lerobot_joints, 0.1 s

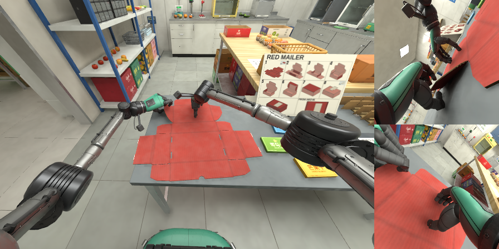R joints 83 15 -83 62 44 -57 52, 693 -22 19, 4 1 -100, 99 9 4, 56, tips 15 11 124, 21 82 125, 4 82 125, -12 83 122, -28 85 110. L joints 51 21 -24 55 109 -49 -107, 710 126 29, 61 -41 -68, -15 78 -61, 21, tips 16 -18 107, 18 -65 107, 7 -43 74, -10 -41 66, -21 -39 59. Torso joints 195. Base. Head 2 36. Camera 164 2 462, 69 2 -72, 3 -100 -1
{"right_j1.pos": 83.4, "right_j2.pos": 14.6, "right_j3.pos": -82.6, "right_j4.pos": 61.7, "right_j5.pos": 44.3, "right_j6.pos": -56.9, "right_j7.pos": 51.7, "right_grip.pos": 58, "right_thumb_x.pos": 15.2, "right_thumb_y.pos": 11.2, "right_thumb_z.pos": 124.3, "right_index_x.pos": 21.0, "right_index_y.pos": 82.1, "right_index_z.pos": 125.3, "right_middle_x.pos": 4.2, "right_middle_y.pos": 82.0, "right_middle_z.pos": 125.0, "right_ring_x.pos": -12.4, "right_ring_y.pos": 83.0, "right_ring_z.pos": 121.7, "right_little_x.pos": -27.8, "right_little_y.pos": 84.7, "right_little_z.pos": 109.5, "left_j1.pos": 50.8, "left_j2.pos": 20.8, "left_j3.pos": -24.0, "left_j4.pos": 54.6, "left_j5.pos": 108.7, "left_j6.pos": -48.6, "left_j7.pos": -107.5, "left_grip.pos": 22, "left_thumb_x.pos": 16.2, "left_thumb_y.pos": -18.2, "left_thumb_z.pos": 106.5, "left_index_x.pos": 17.5, "left_index_y.pos": -64.8, "left_index_z.pos": 107.5, "left_middle_x.pos": 6.7, "left_middle_y.pos": -43.3, "left_middle_z.pos": 73.9, "left_ring_x.pos": -10.2, "left_ring_y.pos": -40.6, "left_ring_z.pos": 65.6, "left_little_x.pos": -21.1, "left_little_y.pos": -39.3, "left_little_z.pos": 59.3, "t1.pos": 195.3, "forward.pos": 0.0, "left.pos": 0.0, "turn_left.pos": 0.0, "pan.pos": 1.6, "tilt.pos": 35.8}

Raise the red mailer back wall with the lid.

{"right_j1.pos": 82.4, "right_j2.pos": 14.3, "right_j3.pos": -83.6, "right_j4.pos": 61.3, "right_j5.pos": 42.2, "right_j6.pos": -55.5, "right_j7.pos": 53.5, "right_grip.pos": 58, "right_thumb_x.pos": 19.2, "right_thumb_y.pos": 12.2, "right_thumb_z.pos": 125.3, "right_index_x.pos": 20.9, "right_index_y.pos": 82.5, "right_index_z.pos": 125.2, "right_middle_x.pos": 4.2, "right_middle_y.pos": 82.4, "right_middle_z.pos": 124.9, "right_ring_x.pos": -12.4, "right_ring_y.pos": 82.8, "right_ring_z.pos": 121.7, "right_little_x.pos": -27.9, "right_little_y.pos": 84.7, "right_little_z.pos": 109.5, "left_j1.pos": 51.3, "left_j2.pos": 20.5, "left_j3.pos": -23.9, "left_j4.pos": 53.6, "left_j5.pos": 108.8, "left_j6.pos": -48.9, "left_j7.pos": -107.9, "left_grip.pos": 20, "left_thumb_x.pos": 16.2, "left_thumb_y.pos": -18.2, "left_thumb_z.pos": 106.5, "left_index_x.pos": 18.5, "left_index_y.pos": -59.8, "left_index_z.pos": 107.5, "left_middle_x.pos": 6.6, "left_middle_y.pos": -43.3, "left_middle_z.pos": 73.3, "left_ring_x.pos": -10.3, "left_ring_y.pos": -40.6, "left_ring_z.pos": 65.2, "left_little_x.pos": -21.6, "left_little_y.pos": -39.1, "left_little_z.pos": 59.6, "t1.pos": 194.5, "forward.pos": 0.0, "left.pos": 0.0, "turn_left.pos": 0.0, "pan.pos": 1.6, "tilt.pos": 35.8}
